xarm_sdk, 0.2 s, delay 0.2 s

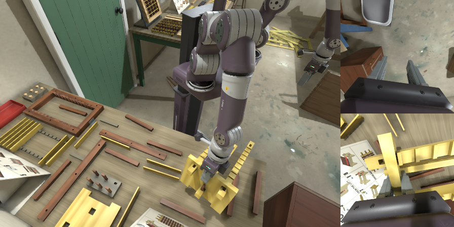R 347 -421 206, 4 -19 -98, -16 97 -20, 22. L 333 331 272, 0 0 -100, 1 100 0, 54. Base. Camera 451 -698 845, -50 43 -75, 64 77 2
right.set_servo_cartesian([346.6, -421.4, 206.3, -168.7, 0.6, -170.4])
right.set_gripper_position(202)
left.set_servo_cartesian([332.7, 330.9, 272.1, 179.9, 0.2, 179.7])
left.set_gripper_position(490)
base.move(0.0, 0.0, 0.0)

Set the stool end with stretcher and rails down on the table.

right.set_servo_cartesian([349.9, -423.5, 205.0, -169.3, 0.6, -170.5])
right.set_gripper_position(0)
left.set_servo_cartesian([336.2, 327.7, 271.9, 179.8, 0.1, 179.7])
base.move(11.4, -10.4, 1.9)
